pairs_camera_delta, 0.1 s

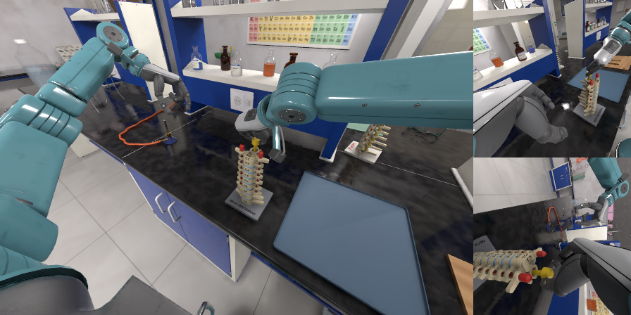R 55 -52 455, 30 34 89, -84 -35 41, 9, tips 15 30 124, 16 62 125, 7 45 62. L -187 -157 502, 25 93 26, -85 33 -40, 29, tips 15 -16 125, 15 -77 126, 7 -43 74. Base. Head 23 40. Camera 527, 0 -77 -64

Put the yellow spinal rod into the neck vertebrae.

R: position x=-1 y=+13 z=+11 grip=-9 thumb thumb_x=+1 thumb_y=+9 thumb_z=-2 index index_x=+1 index_y=-9 index_z=-2 middle middle_x=+0 middle_y=+0 middle_z=+0 | L: position x=+0 y=+0 z=+0 grip=+1 thumb thumb_x=+0 thumb_y=+0 thumb_z=+0 index index_x=+0 index_y=+0 index_z=+0 middle middle_x=+0 middle_y=+0 middle_z=-1 | base forward=+0 left=+0 turn_left=+0.0
